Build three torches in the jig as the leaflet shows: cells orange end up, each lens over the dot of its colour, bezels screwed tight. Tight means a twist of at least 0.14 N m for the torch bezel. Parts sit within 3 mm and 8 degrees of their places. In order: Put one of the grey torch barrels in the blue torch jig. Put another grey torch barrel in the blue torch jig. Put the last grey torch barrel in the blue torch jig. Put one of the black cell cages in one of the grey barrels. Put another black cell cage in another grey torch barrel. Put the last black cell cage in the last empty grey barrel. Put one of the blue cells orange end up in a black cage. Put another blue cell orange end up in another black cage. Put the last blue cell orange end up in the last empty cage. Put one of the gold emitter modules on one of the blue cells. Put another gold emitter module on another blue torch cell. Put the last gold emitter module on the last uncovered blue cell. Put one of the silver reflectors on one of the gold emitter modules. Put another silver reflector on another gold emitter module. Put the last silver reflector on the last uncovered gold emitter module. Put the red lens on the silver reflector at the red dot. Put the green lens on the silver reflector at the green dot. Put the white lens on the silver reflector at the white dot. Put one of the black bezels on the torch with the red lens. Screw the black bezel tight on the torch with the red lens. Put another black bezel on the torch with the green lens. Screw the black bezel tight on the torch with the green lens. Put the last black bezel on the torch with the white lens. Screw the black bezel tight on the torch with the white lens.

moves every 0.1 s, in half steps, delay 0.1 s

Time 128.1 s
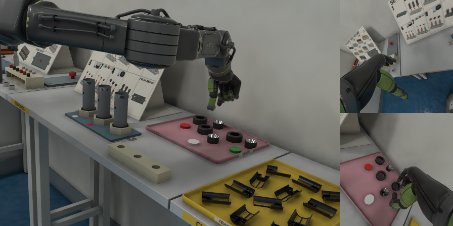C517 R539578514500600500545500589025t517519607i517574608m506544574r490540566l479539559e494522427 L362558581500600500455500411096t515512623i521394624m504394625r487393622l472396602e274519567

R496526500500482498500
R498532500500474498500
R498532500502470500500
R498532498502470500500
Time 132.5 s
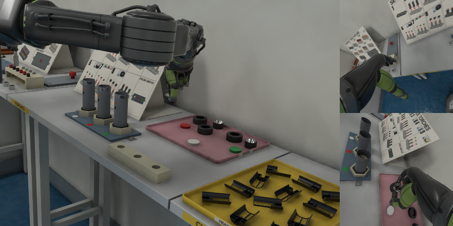C517 R498570519501600500482500598017t517524607i517567608m506545563r490542556l478542551e492519422 L362558581500600500455500411096t515512623i521394624m504394625r487393622l472396602e274519567

R402460509500484502500
R402464509500484500500
R406472509500486500500
R420490508500490502500
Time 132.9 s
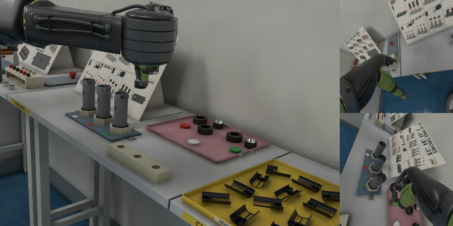C517 R480564521501600500473500596017t517524607i517567608m506545563r490542556l478542551e493520424 L362558581500600500455500411096t515512623i521394624m504394625r487393622l472396602e274519567

R438508505500494502500
R464522502
R484524501
R494514500
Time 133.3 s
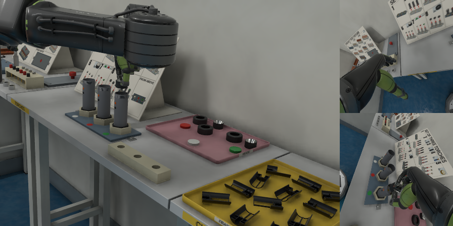C517 R471568522500600500470500595017t517524607i517567608m506545563r490542556l478542551e493521426 L362558581500600500455500411096t515512623i521394624m504394625r487393622l472396602e274519567

hold
hold
hold
R502504498500500498500
R504510498498500496500t499502498i501495498m500500501r500501500
